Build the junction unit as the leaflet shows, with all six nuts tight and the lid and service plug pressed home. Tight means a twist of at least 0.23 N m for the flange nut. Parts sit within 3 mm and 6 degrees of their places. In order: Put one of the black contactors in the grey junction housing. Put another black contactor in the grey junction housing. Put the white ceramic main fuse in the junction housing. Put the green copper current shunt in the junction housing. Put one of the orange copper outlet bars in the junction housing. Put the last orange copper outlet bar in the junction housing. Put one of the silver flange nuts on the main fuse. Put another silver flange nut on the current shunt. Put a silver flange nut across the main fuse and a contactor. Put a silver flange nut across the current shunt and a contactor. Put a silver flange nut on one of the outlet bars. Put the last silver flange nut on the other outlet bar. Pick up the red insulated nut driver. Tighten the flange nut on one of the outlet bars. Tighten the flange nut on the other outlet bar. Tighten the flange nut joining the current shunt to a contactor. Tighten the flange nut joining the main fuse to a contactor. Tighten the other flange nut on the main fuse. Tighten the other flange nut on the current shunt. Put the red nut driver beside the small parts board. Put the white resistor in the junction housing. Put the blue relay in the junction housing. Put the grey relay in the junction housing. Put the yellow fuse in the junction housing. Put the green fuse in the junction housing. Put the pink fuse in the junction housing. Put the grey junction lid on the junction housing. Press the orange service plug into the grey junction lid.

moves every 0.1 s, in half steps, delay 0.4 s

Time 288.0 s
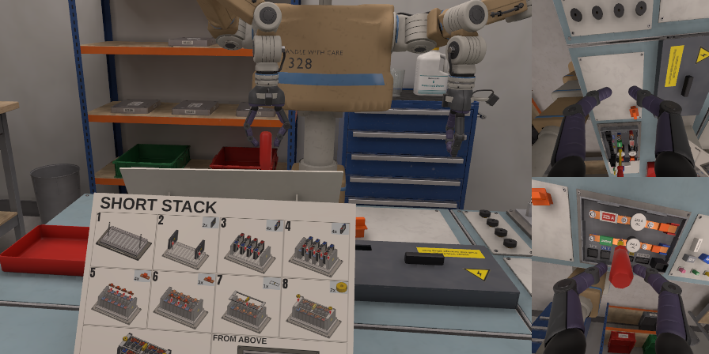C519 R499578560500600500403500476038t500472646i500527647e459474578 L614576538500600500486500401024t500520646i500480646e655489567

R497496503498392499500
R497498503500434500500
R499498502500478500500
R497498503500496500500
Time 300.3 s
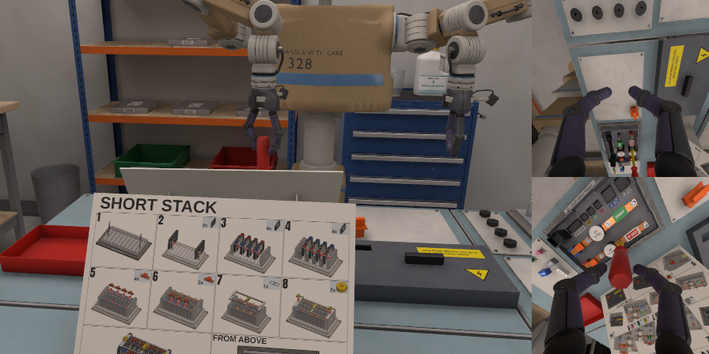C519 R498576543500600500585500447039t500472646i500527647e458483574 L614576538500600500486500401024t500520646i500480646e655489567

R497496503498388499500
R497498503498388499500
R497498503500388500500e509494502
R497498503500390500500e503504497
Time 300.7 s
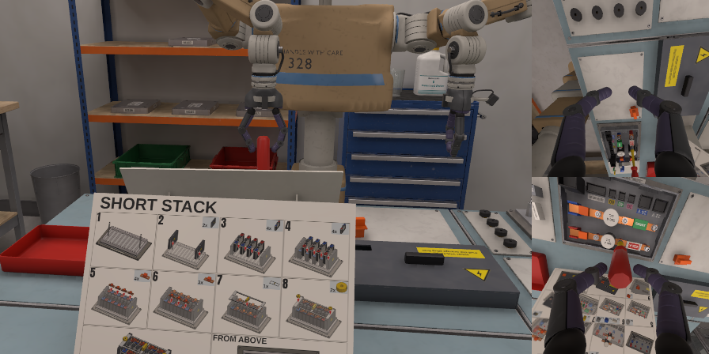C519 R497577543500600501596500527039t500472646i500527647e461479575 L614576538500600500486500401024t500520646i500480646e655489567

R497498503500388500500
R497498503500390500500e501504498
R499496504500390500500
R499498502498390499500e501504498
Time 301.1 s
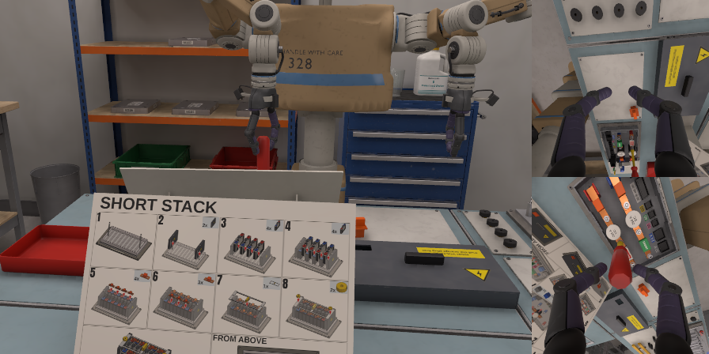C519 R497577543500600500544500590039t500472646i500527647e462477576 L614576538500600500486500401024t500520646i500480646e655489567

R499498502498388499500e498506496
R497498503500388500500e500504497
R497498503500390500500e501502498
R497498503500390500500e501502498
